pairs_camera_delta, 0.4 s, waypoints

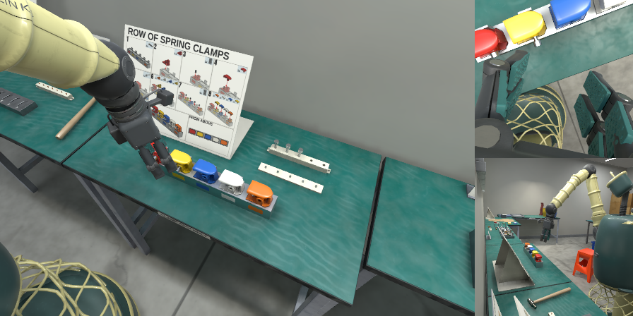R -174 -2 598, 12 57 81, 46 69 -56, 65. Base. Camera 637, 1 -64 -77

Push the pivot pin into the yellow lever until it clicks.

position x=+16 y=-11 z=+25 rotation rx=-2.1 ry=+15.9 rz=+27.8 grip=+11 | base forward=+0 left=+0 turn_left=+0.0
